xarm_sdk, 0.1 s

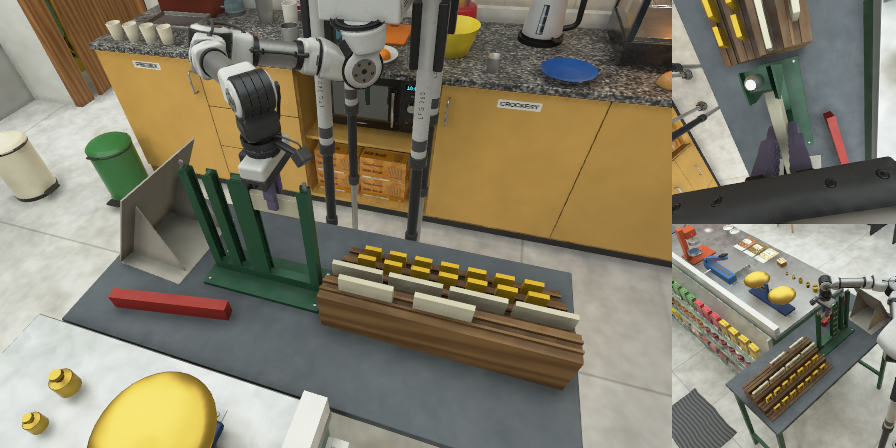R 709 -30 274, 0 0 -100, 100 0 0, 11. Base. Camera 1222 302 803, -65 -27 -71, -32 94 -6
arm.set_servo_cartesian([708.8, -29.9, 274.1, 180.0, 0.0, 90.0])
arm.set_gripper_position(86)
base.move(0.0, 0.0, 0.0)

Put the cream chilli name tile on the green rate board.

arm.set_servo_cartesian([708.7, -29.0, 272.9, 180.0, -0.1, 90.1])
arm.set_gripper_position(202)
